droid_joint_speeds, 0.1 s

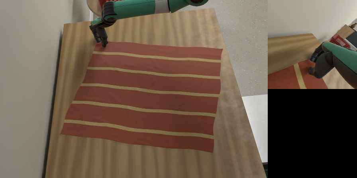R joints 7 43 39 -34 -64 66, 824 -186 19, 0 0 -100, 45 -89 0, 27, tips 22 37 151, 30 83 153, 6 87 154. Camera 618 1505 1304, 4 -72 -69, -99 4 -10

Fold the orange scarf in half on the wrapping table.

[-0.02, -0.03, 0.05, 0.00, -0.03, 0.00, 0.82, 0.000, 0.000, 0.000, 0.000, 0.000, 0.000, 0.000, -0.009, 0.000]
